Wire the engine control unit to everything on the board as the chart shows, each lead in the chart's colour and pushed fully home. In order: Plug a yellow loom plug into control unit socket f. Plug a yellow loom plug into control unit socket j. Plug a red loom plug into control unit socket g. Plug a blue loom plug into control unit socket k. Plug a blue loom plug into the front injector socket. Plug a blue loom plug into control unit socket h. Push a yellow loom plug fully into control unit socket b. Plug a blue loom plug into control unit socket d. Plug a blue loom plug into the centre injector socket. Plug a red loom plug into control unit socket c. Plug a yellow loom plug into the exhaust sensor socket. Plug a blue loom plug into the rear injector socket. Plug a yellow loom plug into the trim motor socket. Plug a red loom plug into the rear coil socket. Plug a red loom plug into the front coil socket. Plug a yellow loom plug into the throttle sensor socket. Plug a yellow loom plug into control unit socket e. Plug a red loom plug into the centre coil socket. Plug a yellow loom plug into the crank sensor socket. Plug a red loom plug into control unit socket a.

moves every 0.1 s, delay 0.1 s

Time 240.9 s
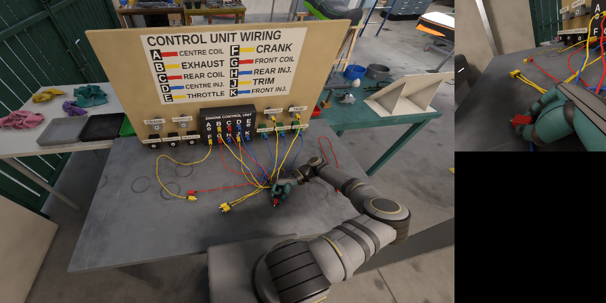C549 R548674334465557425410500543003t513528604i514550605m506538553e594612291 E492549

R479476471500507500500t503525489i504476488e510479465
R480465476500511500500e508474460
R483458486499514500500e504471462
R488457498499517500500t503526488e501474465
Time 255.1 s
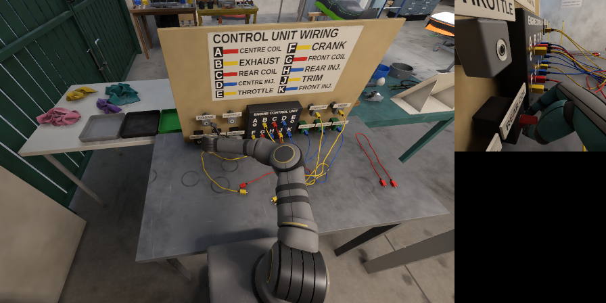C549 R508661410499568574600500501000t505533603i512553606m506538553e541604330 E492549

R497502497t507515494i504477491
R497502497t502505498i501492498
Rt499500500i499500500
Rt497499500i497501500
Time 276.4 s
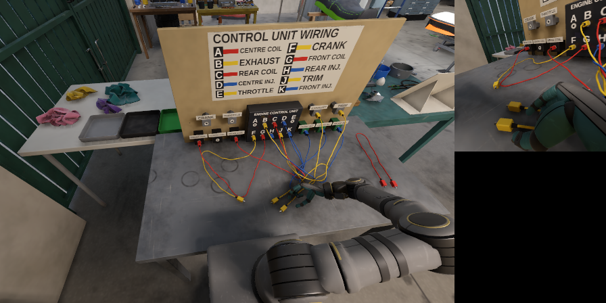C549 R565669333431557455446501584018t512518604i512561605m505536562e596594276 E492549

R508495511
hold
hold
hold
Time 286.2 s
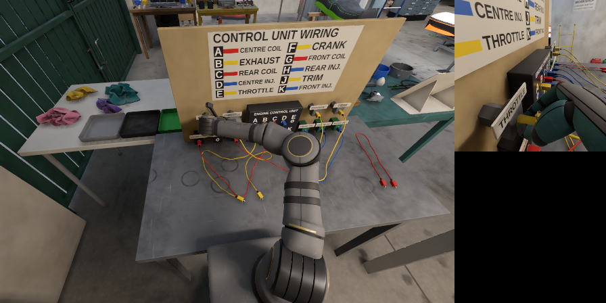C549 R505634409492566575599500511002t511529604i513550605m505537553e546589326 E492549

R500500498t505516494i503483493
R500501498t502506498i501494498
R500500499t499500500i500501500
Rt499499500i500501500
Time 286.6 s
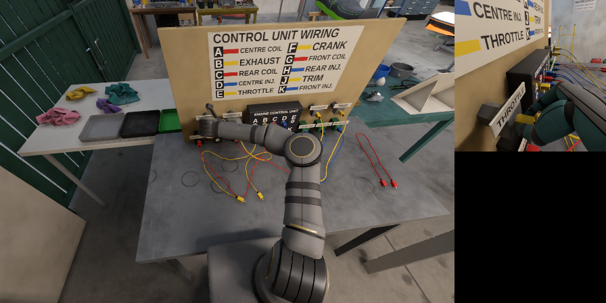C549 R505634407491566575599500511004t513528604i513551605m505537553e547590325 E492549

Rt499498500i500501500
Rt499498500i500502500
Rt499494500i500505500m500500501
Rt500492500i500509500m500500502
Rt501493500i500507500m500499506
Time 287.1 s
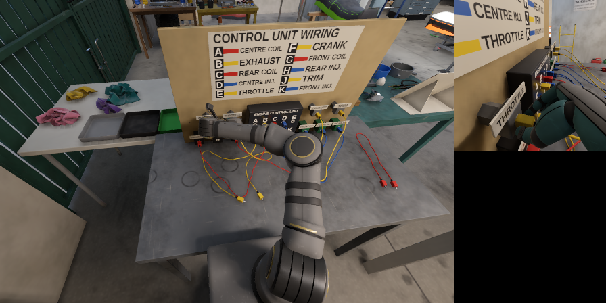C549 R505634407491566575599500511010t511524604i513556605m505537553e547590325 E492549

Ri500504500m500500505
Rm500500505
Rm500500505
hold
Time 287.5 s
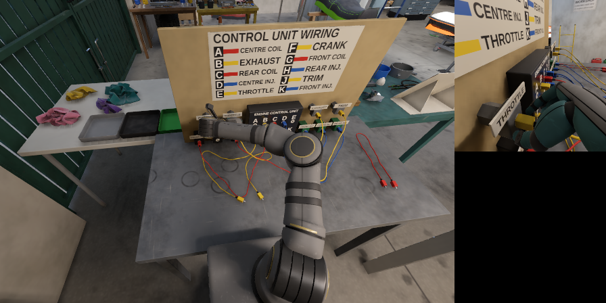C549 R505634407491566575599500511018t512518604i513561605m505537559e547590325 E492549

Rm500500502
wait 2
R502492492501500500500
R502484483501498501500
R498479472501491501500
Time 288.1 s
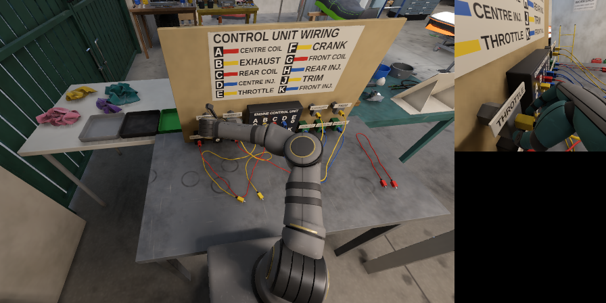C549 R505633406491566575599500511018t512518604i513561605m505537562e548589325 E492549

R493481466501483500500
R487490468501475500500
R482500474501470500500e533492480
R478507481501467501500e532501483
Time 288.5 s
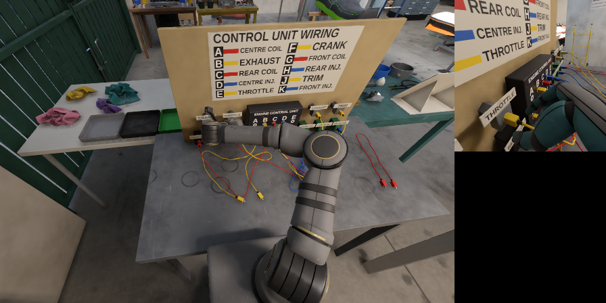C549 R502627395477564573596500529018t512518604i513561605m505537562e557582318 E492549

R476510484501466501500e530505485
R475510486501466501500e527506486
R475509487500466501500e525509488
R476509486500466501500
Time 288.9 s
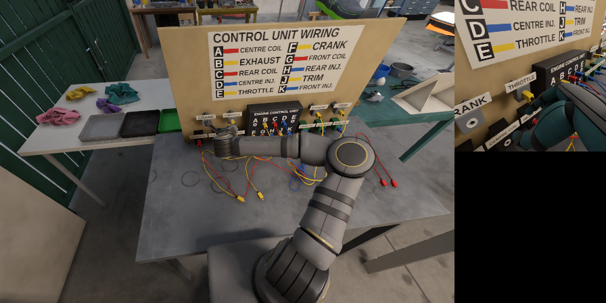C549 R491630388446563556572500570018t512518604i513561605m505537562e570583312 E492549

R477509484500466501500
R478509481501466502500
R478509479500466502500
R479509477500466502500
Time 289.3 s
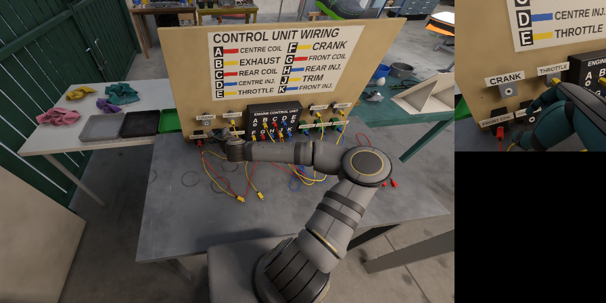C549 R483633381429562532542500591018t512518604i513561605m505537562e575585309 E492549

R479510477500466501500
R478510476500466501500
R477510477500466502500
R477509477499466502500
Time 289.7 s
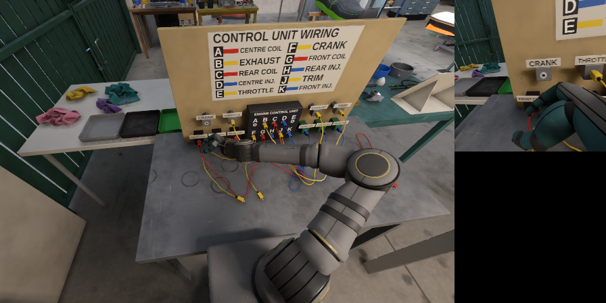C549 R475637371421561500500500600018t512518604i513561605m505537562e576583306 E492549

R477508478499466502500
R477507479500466501500
R476508479500466501500
R476509480499467501500
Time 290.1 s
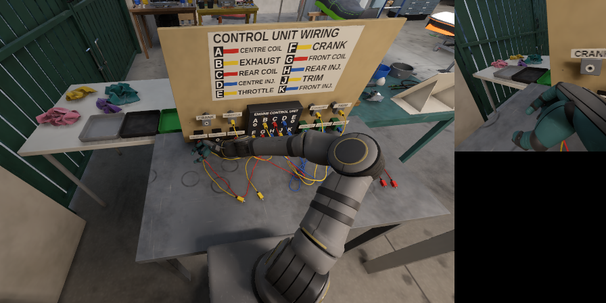C549 R466640362427560466458500591018t512518604i513561605m505537562e564575310 E492549

R474509480499467501500
R473509480499467501500
R473509480499467500500
R474509481499468500500
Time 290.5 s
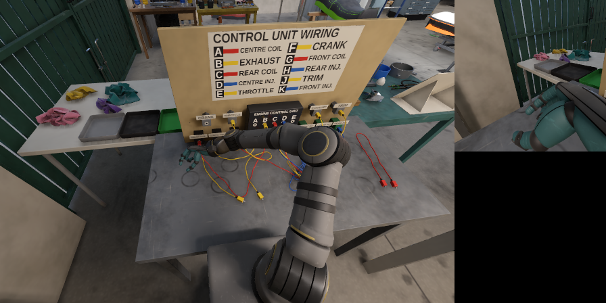C549 R457644353447558439424500566018t512518604i513561605m505537562e551578318 E492549

R476508482499471500500
R482506485499477500500
R487504489499484500500
R494502494499491500500
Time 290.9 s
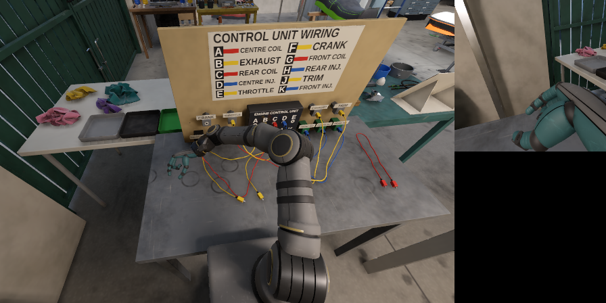C549 R449647345475557422405501531018t512518604i513561605m505537562e535588326 E492549

hold
hold
hold
B500498500
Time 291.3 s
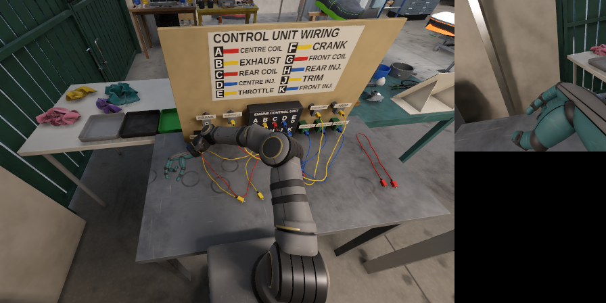C549 R448647344480557420403501526018t512518604i513561605m505537562e533589326 E492549

R500499500 B500491500
B500480500
B500469500
B500459500
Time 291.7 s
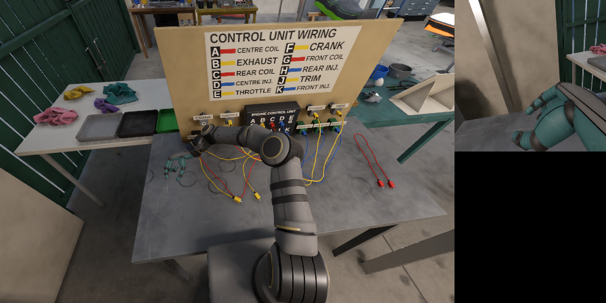C549 R448647344479557420403501526018t512518604i513561605m505537562e534589326 E492549

B499450500
B499443500
B500437500
B500433500
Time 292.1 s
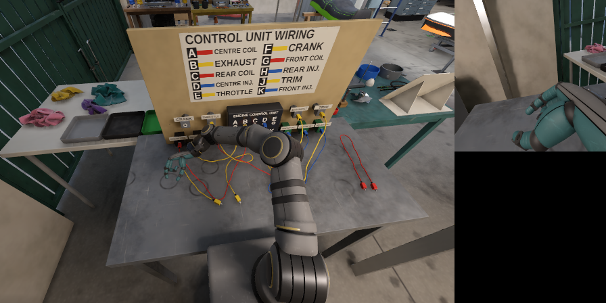C549 R448647344479557420403501526018t512518604i513561605m505537562e534589326 E492549

B499430500
B499430500
B500431500
B500434500
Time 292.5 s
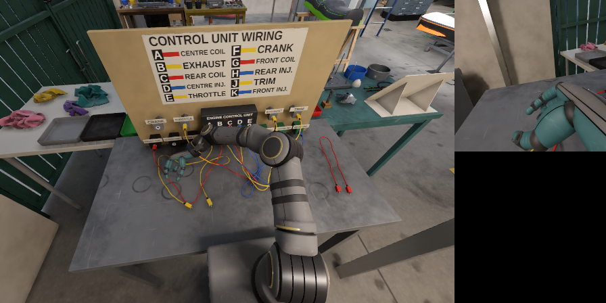C549 R448647344479557420403501526018t512518604i513561605m505537562e533589326 E492549

B499439500
B499445500
B500453500
B500462500
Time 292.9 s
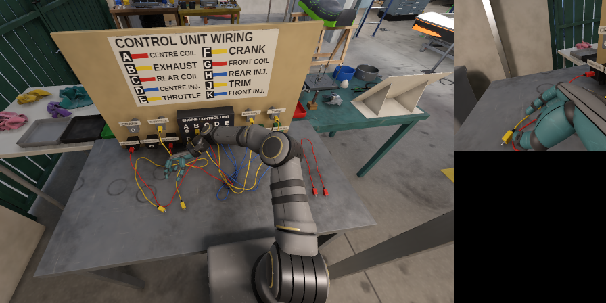C549 R448647344479557420403501526018t512518604i513561605m505537562e531589326 E492549

B500472500
B500482500
hold
hold
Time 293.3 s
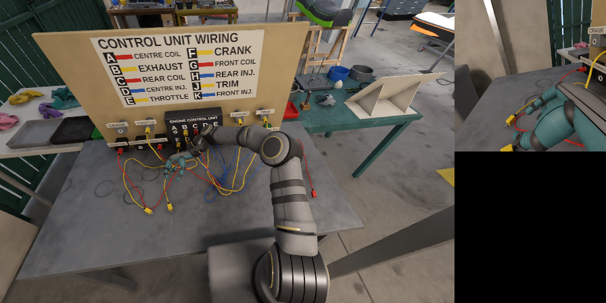C549 R447647344479557420403501526018t512518604i513561605m505537562e533589326 E492549

hold
hold
hold
R499508498
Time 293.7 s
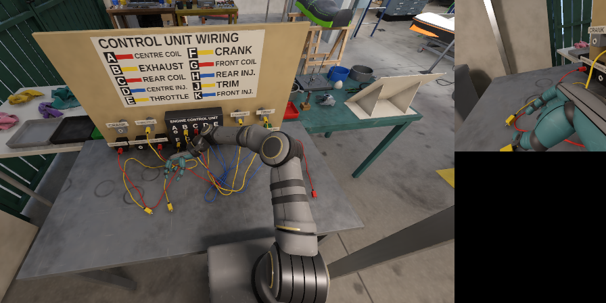C549 R448647344479557420403501526018t512518604i513561605m505537562e533589326 E492549

R498517497
R498528496
R498533496500500501500
R499531496
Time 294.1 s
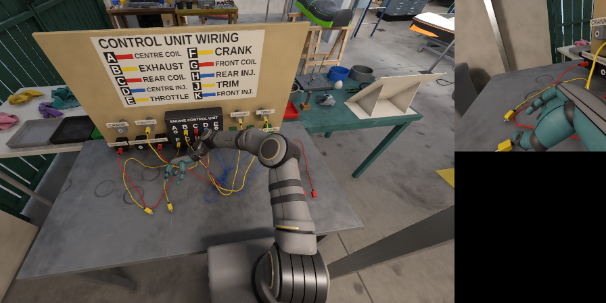C549 R447654343479557420403501526018t512518604i513561605m505537562e533592327 E492549

R500524497
R501513498
hold
hold
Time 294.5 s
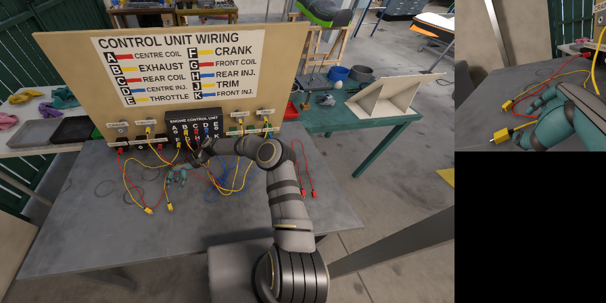C549 R447662342479556420403500526018t512518604i513561605m505537562e532598329 E492549

hold
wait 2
R498504494500499500500
R495508487500497500500
R492514478500496500500
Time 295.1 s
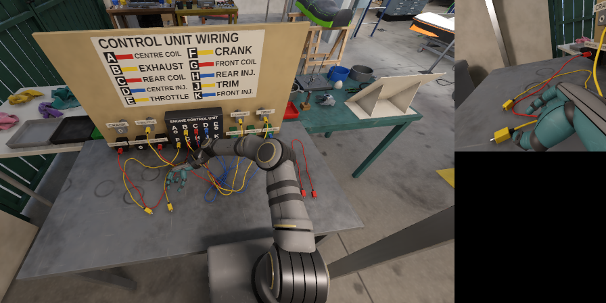C549 R446663341480557420403500525018t512518604i513561605m505537562e532598329 E492549

R491518473500495500500
R493521474
R496521478
R498517485
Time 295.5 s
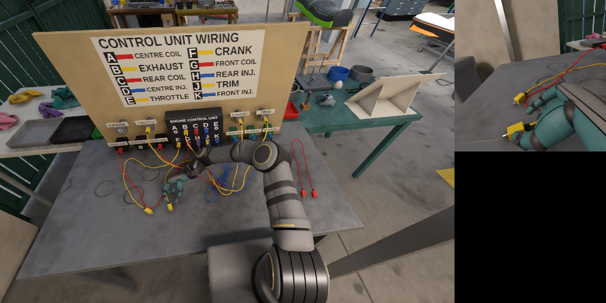C549 R443671331484556419402500520018t512518604i513561605m505537562e530601329 E492549

R499513489
R499507495
hold
hold
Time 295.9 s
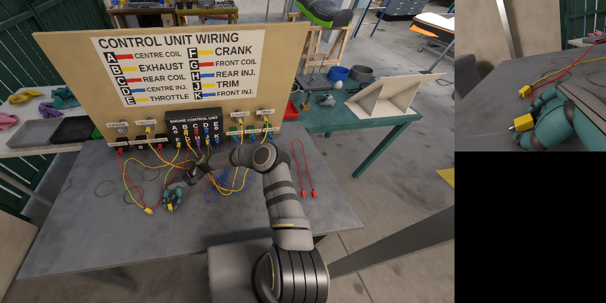C549 R443675328484556419402500520019t513518604i513561605m505537562e530603330 E492549

Rt500502501i500497500
Rt500504501i500495500
Rt500504500i500495500
Rt500506500i500494500
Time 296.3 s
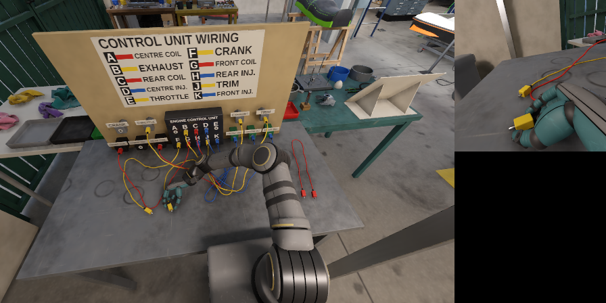C549 R443675328484557419402500520015t513520605i513558606m505537562e530603330 E492549

Rt499506500i500494500
Rt499505500i500494500
Rt499506500i500493500
Rt499505498i500495498
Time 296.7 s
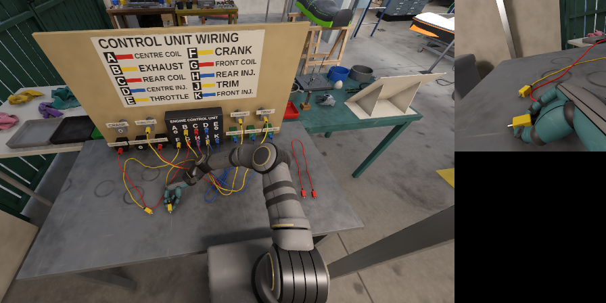C549 R443675328484556419402500520008t513525605i513553606m505537562e530603330 E492549

Rt500511496i501490496m500500498
Rt501516494i503485494m500500497
Rt501511497i502490497
Rt500506498i501495498m500500497
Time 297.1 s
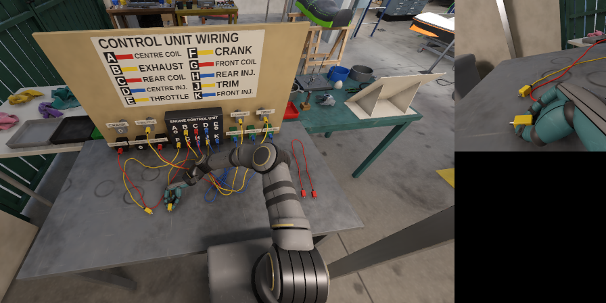C549 R443675328484557419402500520004t513527604i513550605m505537560e530603330 E492549

hold
Rm500500497
hold
hold
Rm500500498
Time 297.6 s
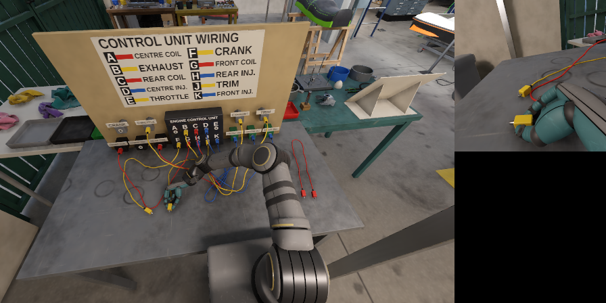C549 R443675328484557419402500520005t513527604i513551605m505537555e530603330 E492549

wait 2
R501488500
R502475501500501500500
R504458504500505500500
R507447508500509500500
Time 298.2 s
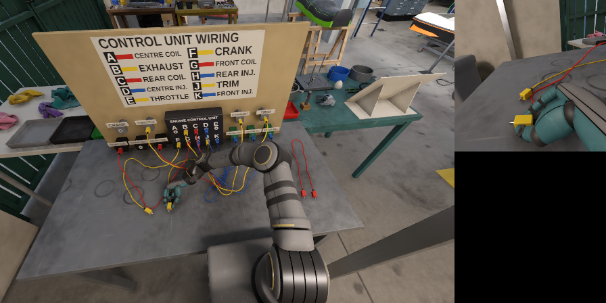C549 R443671328483557419402500520005t513527604i513551605m505537555e531600329 E492549

R511441512500515501500
R515440515500520501500m500501499
R518443518499525500500t501506499
R520446519499527500500
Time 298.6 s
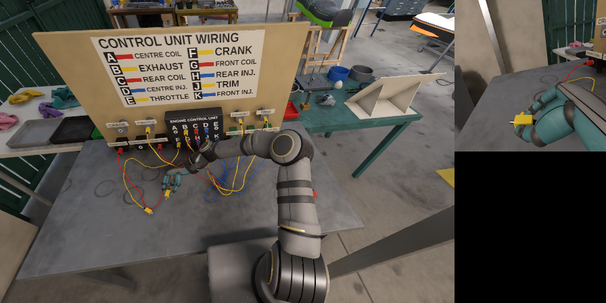C549 R446648333466557425409500541005t513527604i513551605m505538554e544580321 E492549

R520454519499529500500t501508498i501493498m500500499
R521462520500529501500t501510497i501491498
R520470520500529501500t501511496i502490497
R519476521500529500500t501512496i502488496
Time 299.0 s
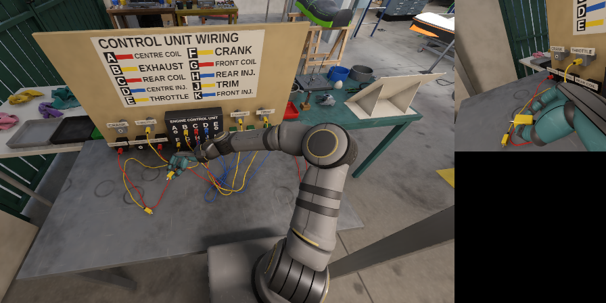C549 R452633340444557439426500568005t514527604i513551605m505538553e553570311 E492549

R517482523499529500500t500507498i501493498
R516486526500529500500t500505499i500494498
R515490530500529500500
R514494532500530500500
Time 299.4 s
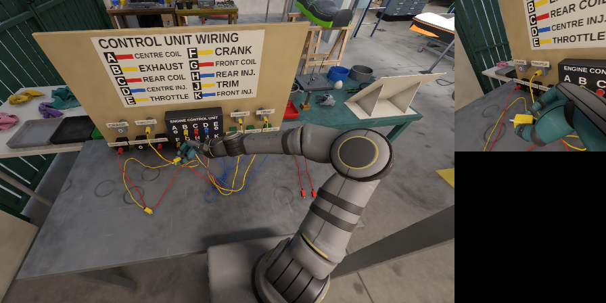C549 R457626349426557464456500590005t514527604i513551605m505538553e561566302 E492549

R513498532500530500500t500508498i501493498
R513500531500530500500t501510497i502492497
R513500529500530500500t501511496i502490496
R512500526500530500500t501513496i502488496
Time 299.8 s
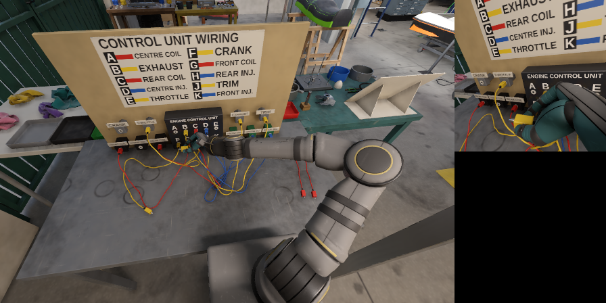C549 R462624362418557493492500600005t514527604i513550605m506538553e571577306 E492549

R512499523501530501500t501514495i502487495e492512515
R512499521501530501500i502486495e486505514
R514499518501530500500t501514495e482499513
R516499515501530500500e478495512
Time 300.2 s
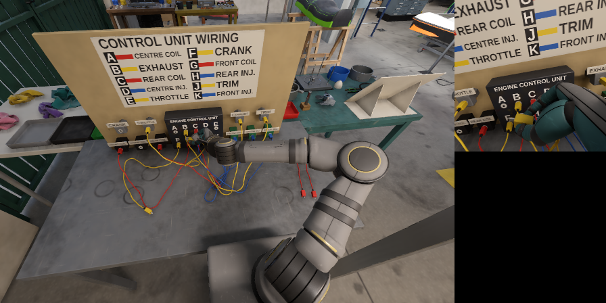C549 R467624372421556524530501595004t514528604i514550605m505538553e570582311 E492549

R518499512501530500500
R519500510500530500500
R521502509500530499500
R521504509500530499500
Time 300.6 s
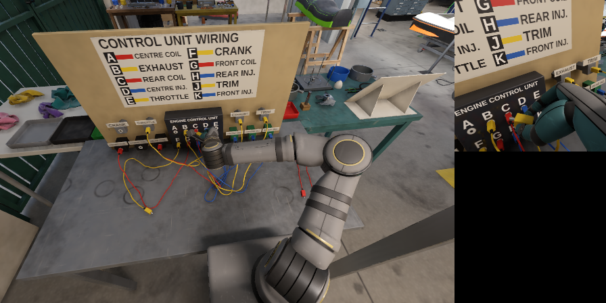C549 R474624377436556552563501578004t514528604i514550605m506538553e563580314 E492549

R521508510501530499500e471503514
R519514513500530500500
R517523518500530500500
R514529523500530500500
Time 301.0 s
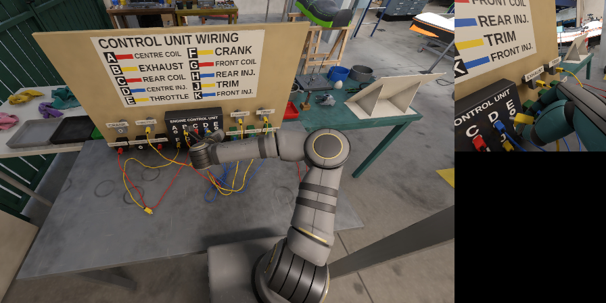C549 R484628383463557574589501545003t514528604i514550605m506538553e550582321 E492549

R510533530500525500500
R506532534501519500500
R502526532501511499500
R499517525
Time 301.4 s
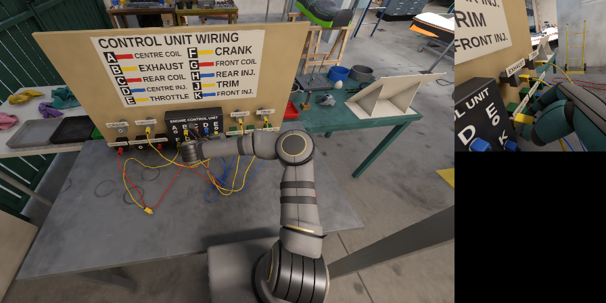C549 R488638392485557581598501518003t514528604i514550605m506538553e540589326 E492549

R499508515
hold
R500500502t500509497i501490497
Rt500505499i501494499
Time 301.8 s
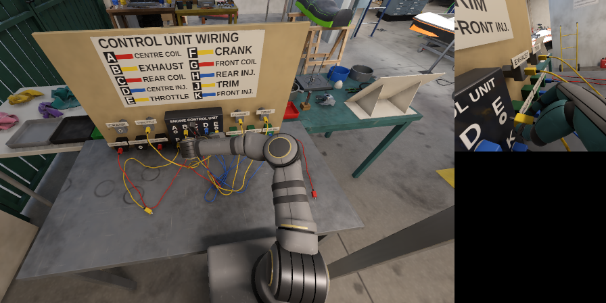C549 R488643399489557582599499514003t514528604i514550605m506538553e536593327 E492549

Ri501494498
R500499500499500501500
R500499502494501500500e500503501
R500498505489502499500
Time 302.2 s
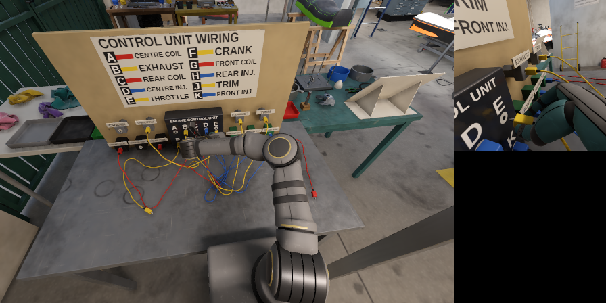C549 R487643399489557581599500514005t514527604i513551605m506538553e536593328 E492549

R500498508485503498500
R500498508485503498500
R501499508489502498500
R500499507
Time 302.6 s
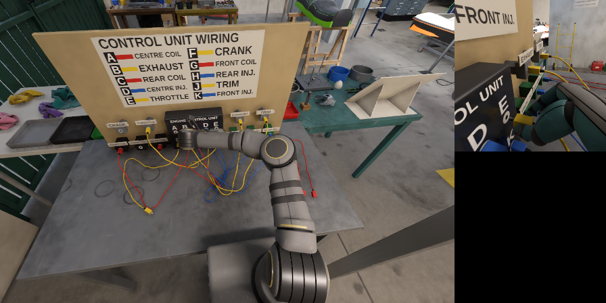C549 R487643401492569572599500511005t514527604i513550605m506538553e533595328 E492549

R500499507
R500499505
R500499504
Rt501508498i501493498
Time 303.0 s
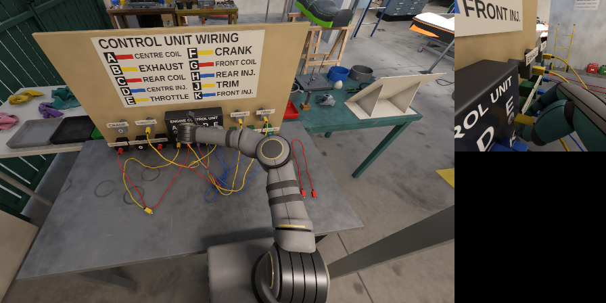C549 R487643403494573568599499510005t513527604i513551605m506538553e531595328 E492549

R501500502t501509497i501491497
Rt502511497i502489497
Rt502512496i502488496
Rt502513495i502486495
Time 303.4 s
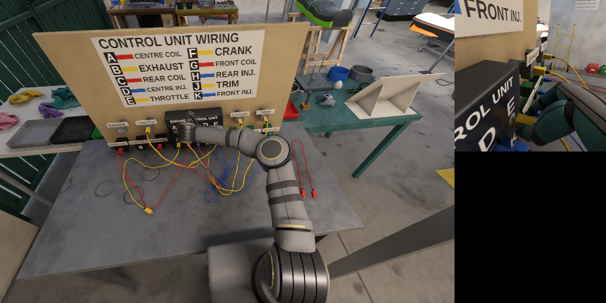C549 R487643403494573568599499510004t513528604i513551605m506538553e531595328 E492549

R500500502t503520492i504480491
R499500504t503521491i504479490
R498500506t503521491i504478490
R498500508
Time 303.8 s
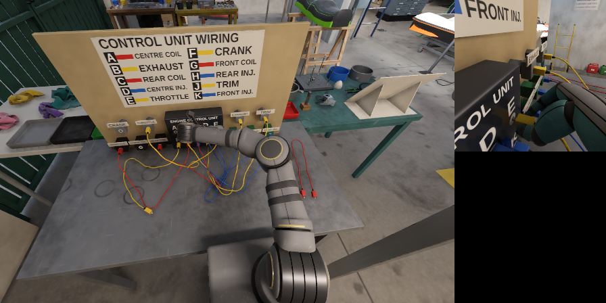C549 R487643404494573568599499510003t513529604i513550605m506538553e530596328 E492549

R497500509
R497500509
R498501509
R499501507
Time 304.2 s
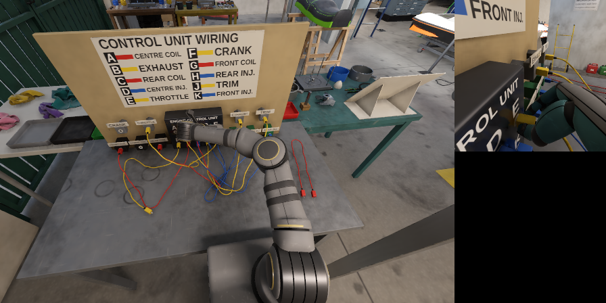C549 R486643406494573568600499510002t512530603i514551605m506538553e528596329 E492549

R499501507t506519492
hold
hold
R500501502
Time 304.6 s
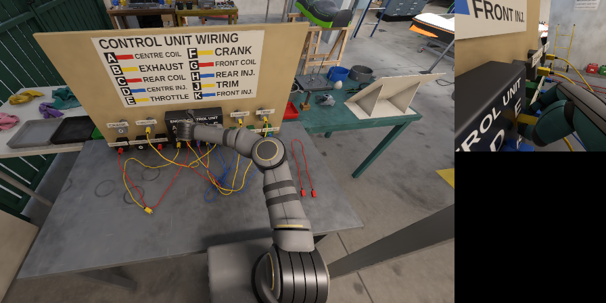C549 R486643406494573568600499510002t511530603i514551605m505538553e528597329 E492549

R501501498t505515494i502483493
R501501498t501505498i500494498
Rt499500500i500501500
Rt499500500i501502500
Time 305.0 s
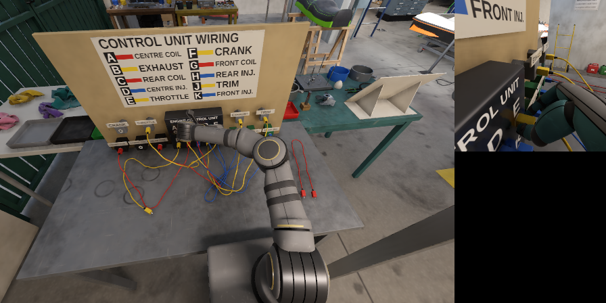C549 R487643405494572569600499510003t513529603i513551605m506538553e529596328 E492549

Rt499499500i501502500
Rt499498500i500502500
Rt499494500i500505500m500500501
Rt500491500i499507500m500499505
Rt501492501m500500505
